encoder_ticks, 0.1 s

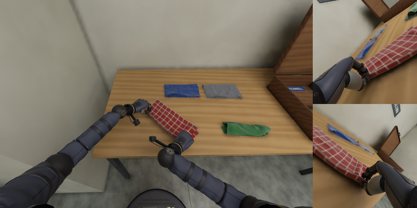R joints 7 16 -57 106 -44 -102 88, 420 -143 27, 26 -26 -93, 71 -60 37, 0, tips 16 41 123, 23 53 124, 6 52 124, -10 43 56, -22 42 51. L joints 30 22 -44 75 59 -30 -27, 613 55 28, 26 -26 -93, -66 65 -37, 0, tips 15 -42 122, 23 -54 125, 6 -54 123, -11 -43 56, -22 -42 51. Torso joints 774. Base. Head 0 50. Camera 127 0 681, 64 0 -77, 0 -100 0
2127,2235,1404,3258,1545,885,3055,0,16,41,123,23,53,124,6,52,124,-10,43,56,-22,42,51,2386,2301,1548,2905,2715,1712,1742,0,15,-42,122,23,-54,125,6,-54,123,-11,-43,56,-22,-42,51,774,0,0,2048,2048,2617

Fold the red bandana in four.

2122,2229,1396,3245,1533,887,3066,0,16,48,120,22,49,123,6,48,122,-10,43,56,-21,42,51,2380,2304,1545,2901,2726,1725,1727,0,16,-49,120,22,-50,123,6,-52,122,-10,-43,56,-21,-41,52,774,0,0,2048,2048,2619
